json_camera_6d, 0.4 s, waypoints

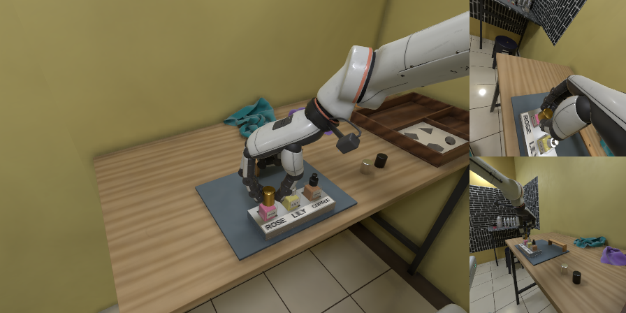R 75 79 596, 3 82 58, -95 -15 26, 19, tips 19 46 176, 34 86 178, 8 86 178, -15 61 79, -31 60 72. Camera 513, -3 -82 -58
{"arm": {"position": [0.075, 0.079, 0.596], "rotation": [-0.300, 0.557, -0.774, -0.954, -0.152, 0.259], "gripper": 0.019, "thumb": [0.019, 0.046, 0.176], "index": [0.034, 0.086, 0.178], "middle": [0.008, 0.086, 0.178], "ring": [-0.015, 0.061, 0.079], "little": [-0.031, 0.060, 0.072]}}

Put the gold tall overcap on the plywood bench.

{"arm": {"position": [0.074, 0.078, 0.596], "rotation": [-0.178, 0.568, -0.804, -0.984, -0.081, 0.161], "gripper": 0.005, "thumb": [0.022, 0.062, 0.171], "index": [0.032, 0.075, 0.175], "middle": [0.008, 0.080, 0.175], "ring": [-0.015, 0.062, 0.079], "little": [-0.031, 0.060, 0.072]}}
